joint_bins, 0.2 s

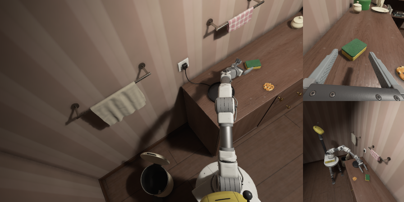R joints 34 59 -11 65 -86 31 -66, 539 -622 886, 16 -90 -41, -98 -17 0, 80. Torso joints 166. Camera -9 171 1973, 55 -8 -83, -48 -85 -23

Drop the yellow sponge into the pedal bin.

129 133 129 122 129 128 126 255 128
